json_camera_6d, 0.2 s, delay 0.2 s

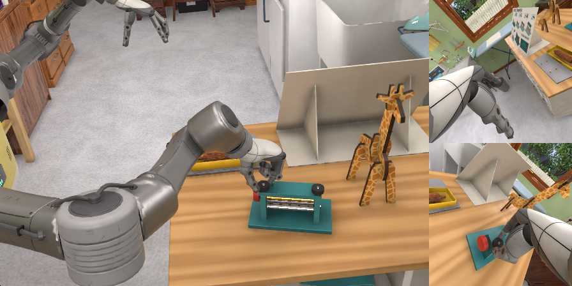R 110 91 1020, 10 82 56, 88 -34 33, 11, tips 16 32 134, 16 70 135, 7 49 67, -11 47 60. L -214 -317 1402, 8 83 55, -98 16 -10, 104, tips 9 10 133, 25 -112 135, 6 -113 135, -11 -113 131. Camera 758, -8 -83 -55
{"right": {"position": [0.110, 0.091, 1.020], "rotation": [-0.463, -0.461, 0.757, 0.880, -0.338, 0.333], "gripper": 0.011, "thumb": [0.016, 0.032, 0.134], "index": [0.016, 0.070, 0.135], "middle": [0.007, 0.049, 0.067], "ring": [-0.011, 0.047, 0.060]}, "left": {"position": [-0.214, -0.317, 1.402], "rotation": [0.172, 0.531, -0.830, -0.982, 0.162, -0.100], "gripper": 0.104, "thumb": [0.009, 0.010, 0.133], "index": [0.025, -0.112, 0.135], "middle": [0.006, -0.113, 0.135], "ring": [-0.011, -0.113, 0.131]}}

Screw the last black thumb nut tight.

{"right": {"position": [0.110, 0.091, 1.021], "rotation": [0.147, -0.565, 0.812, 0.985, 0.004, -0.175], "gripper": 0.000, "thumb": [0.016, 0.045, 0.130], "index": [0.018, 0.057, 0.131], "middle": [0.007, 0.049, 0.068], "ring": [-0.011, 0.047, 0.060]}, "left": {"position": [-0.214, -0.317, 1.402], "rotation": [0.172, 0.530, -0.830, -0.982, 0.162, -0.100], "gripper": 0.104, "thumb": [0.009, 0.010, 0.133], "index": [0.025, -0.112, 0.135], "middle": [0.006, -0.113, 0.135], "ring": [-0.011, -0.113, 0.131]}}
